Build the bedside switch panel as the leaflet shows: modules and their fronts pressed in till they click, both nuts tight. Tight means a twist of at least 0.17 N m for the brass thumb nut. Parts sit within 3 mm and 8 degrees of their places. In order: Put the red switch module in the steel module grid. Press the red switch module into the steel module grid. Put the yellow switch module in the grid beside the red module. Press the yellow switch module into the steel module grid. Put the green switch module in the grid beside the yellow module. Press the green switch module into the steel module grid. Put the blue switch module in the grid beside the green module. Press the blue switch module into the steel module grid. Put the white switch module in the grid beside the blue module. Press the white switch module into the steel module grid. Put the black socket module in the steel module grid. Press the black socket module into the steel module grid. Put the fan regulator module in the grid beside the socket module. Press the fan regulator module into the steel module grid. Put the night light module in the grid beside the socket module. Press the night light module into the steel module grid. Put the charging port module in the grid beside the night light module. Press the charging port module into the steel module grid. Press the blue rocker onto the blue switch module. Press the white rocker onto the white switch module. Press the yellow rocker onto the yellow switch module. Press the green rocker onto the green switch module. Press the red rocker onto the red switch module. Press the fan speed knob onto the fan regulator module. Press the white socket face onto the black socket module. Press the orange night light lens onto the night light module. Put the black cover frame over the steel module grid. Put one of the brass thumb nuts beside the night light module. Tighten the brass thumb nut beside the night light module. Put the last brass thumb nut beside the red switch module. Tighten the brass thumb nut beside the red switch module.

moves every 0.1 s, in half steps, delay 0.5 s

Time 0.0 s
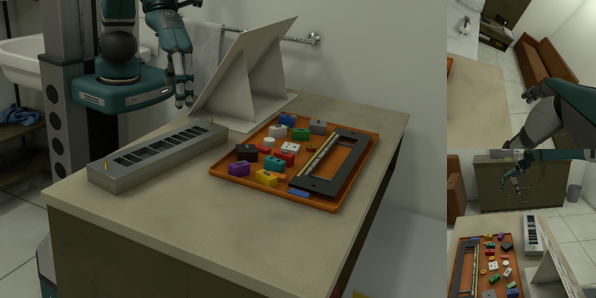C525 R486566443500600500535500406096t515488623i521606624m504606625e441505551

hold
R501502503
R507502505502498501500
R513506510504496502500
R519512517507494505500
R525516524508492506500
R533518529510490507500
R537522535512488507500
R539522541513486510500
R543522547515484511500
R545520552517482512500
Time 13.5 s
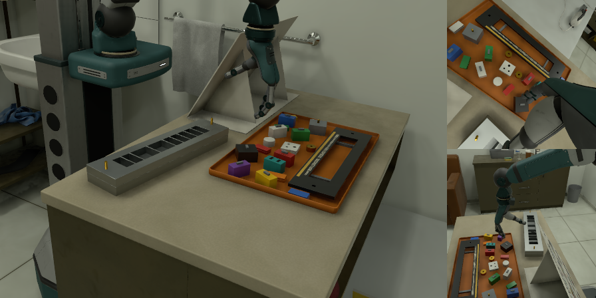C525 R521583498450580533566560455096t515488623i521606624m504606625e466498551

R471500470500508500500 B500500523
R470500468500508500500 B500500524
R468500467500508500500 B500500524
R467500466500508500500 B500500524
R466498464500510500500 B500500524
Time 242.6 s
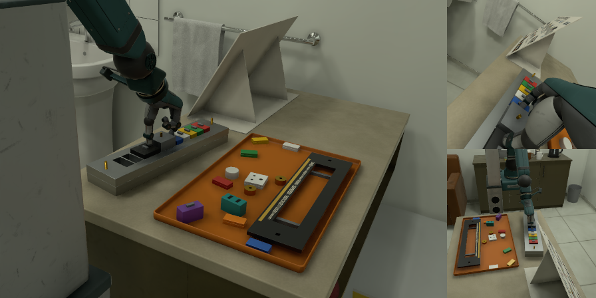C525 R475605479489599508562501578034t515513624i515580625m507544573e436493392

hold
hold
hold
Rt500505500i500494500
Rt500511500i500488500
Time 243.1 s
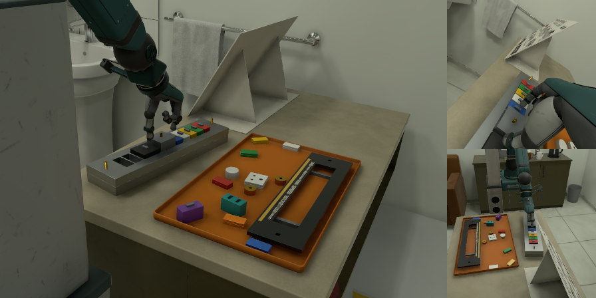C525 R475601479489599509562500578036t515513624i515584625m507544574e435491391

Rt500511500i500488500
Rt500511500i500488500
Rt500510500i500495500
Rt500504500i500495500
Rt500504500i500497500
Rt501505498i501493498
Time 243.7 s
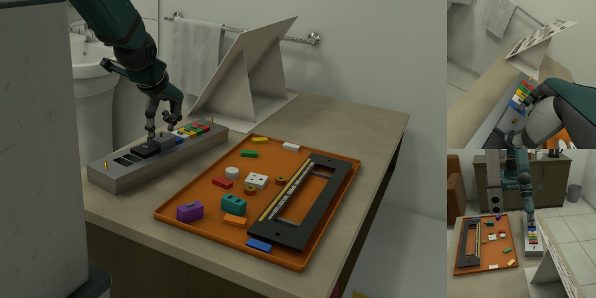C525 R475601479489599509562500578024t515520625i515573625m507544574e435491390

Rt500501500i500499500
Rt499500500
Rt499499501
hold
R498504499
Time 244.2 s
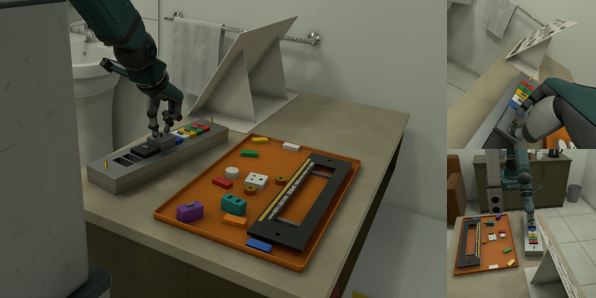C525 R475601479489599508562500578009t515530625i516563625m507544574e435491390

R499506502
R499506502
R500504500
R499506497
hold
R500506500
R500506500
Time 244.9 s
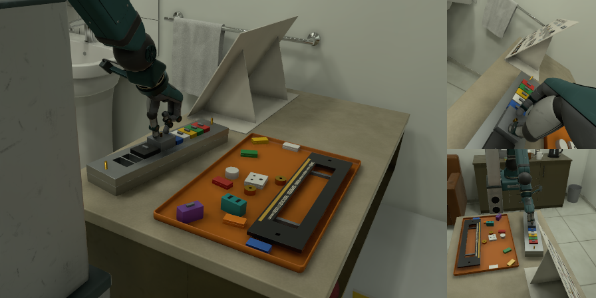C525 R475602479489599508562500578007t515531625i516562626m507544574e435492391

R500506500
R500506500
R500506500
R500506500t500499499
R500506500
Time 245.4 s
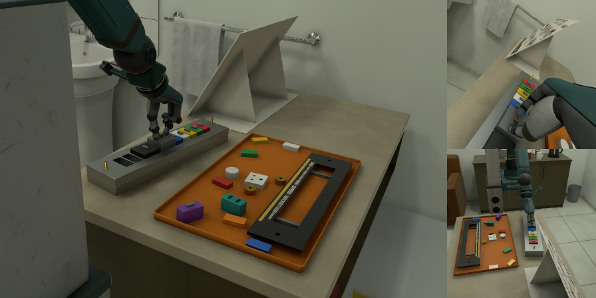C525 R475603479489599509562500578007t515532625i516563626m507544574e436492391

R500508500t501499499
Ri499499499
R501508498
R501508498t500501500i500497499
R500510500t501506499i501492498m500500498
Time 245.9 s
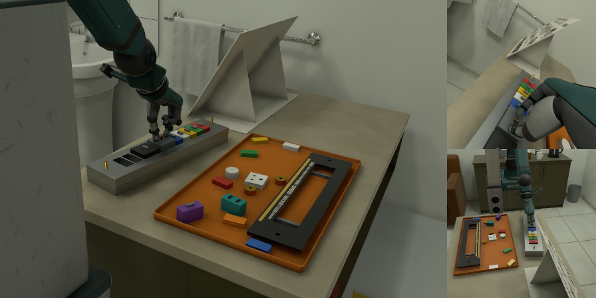C525 R475604479489599509562500578007t515531624i516562626m507544574e436492392

R498512499t501513497i502486496m500500497
R498512499t502517495i503483494m500500497
R500510500t501512496i502490496m500500497
Rt500506498i501494498m500500497
R499510497t500502500i500497500m500500497
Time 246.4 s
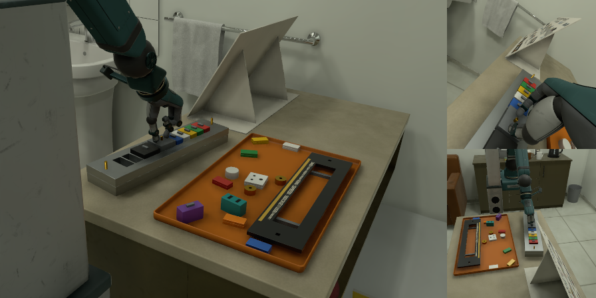C525 R475604479489599509562500578008t515530623i515562625m507544574e436493392

R499512497t500499500i500500501m500500497
R499514497t499497501i499501500m500500497
Rt499496501i499502500m500500497
Rt499495502i499503501m500500499
Rt499494502i499503501m500500502
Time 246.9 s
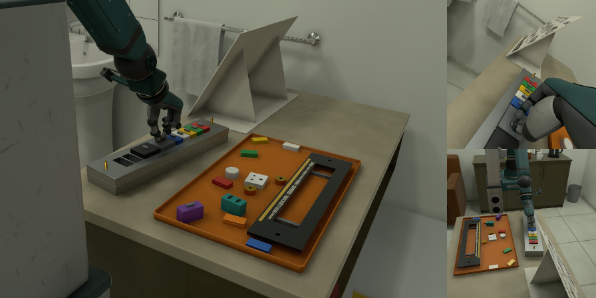C525 R475606479489599509562500578000t516538622i517554623m507544570e437493393

Ri499504501m500499503
R499512497t499493502m500499504
R499506497i499504502m499500503
R499496497m499500503
R500480496499502502500
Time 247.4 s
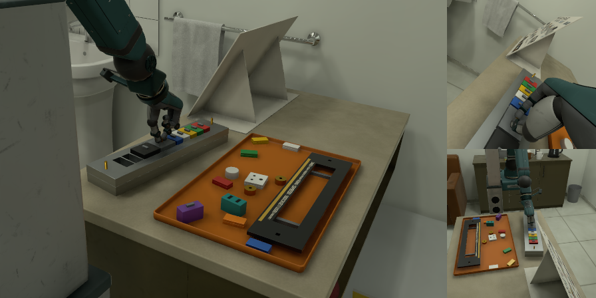C525 R475606479489599509562500578000t516538622i516555623m507544566e437493393

R504464491t500498501m500500502
R513462469500506500500i500503500m500500502
R500502500500500500500m500500502
Rm500500502
hold
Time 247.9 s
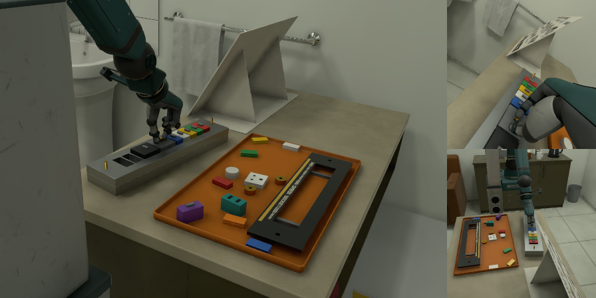C525 R475605479488599508562501578004t515532624i516559625m506543571e436493392

hold
hold
R499500502
B495500500
B484500500
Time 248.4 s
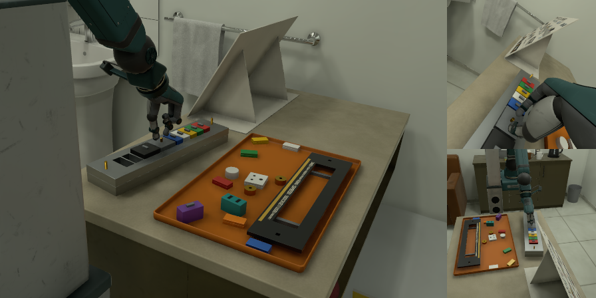C525 R475602478488599508563501578006t515531624i516562625m506543574e436492391

B477500500
B481500500
hold
hold
hold
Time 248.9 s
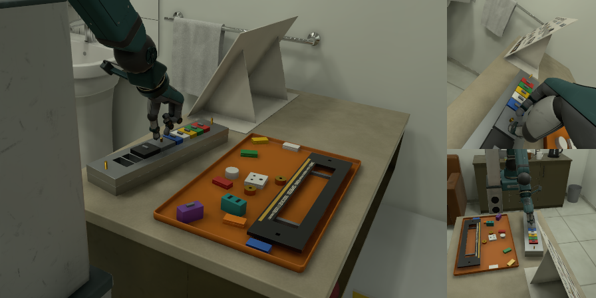C525 R476602477488599508563501578006t515531624i516562625m506543574e436491390

hold
hold
hold
hold
hold
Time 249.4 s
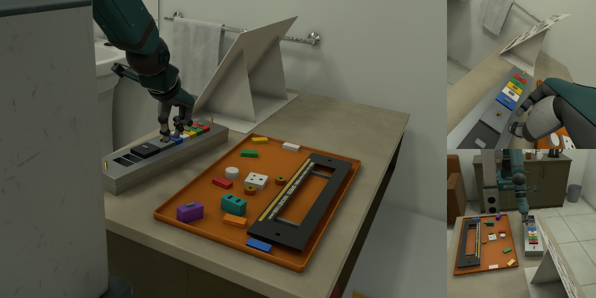C525 R481602475488599508563501578006t515531624i516562625m506543574e442491387

R500500496t500489500i499511500
R502500490500502500500t500478500i499522500
R505500483
R506502475500504500500i500512500
R507502464500506500500
R510502456500508500500
